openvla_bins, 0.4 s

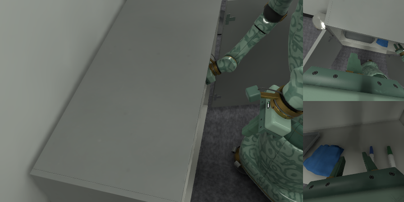R 188 -103 1487, -84 37 41, -2 -76 65, 52. L 236 73 738, -36 51 78, 27 -75 61, 0. Camera 1613, -6 -65 -76

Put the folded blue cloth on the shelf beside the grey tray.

152 127 115 128 129 127 138 128 128 128 128 128 128 114
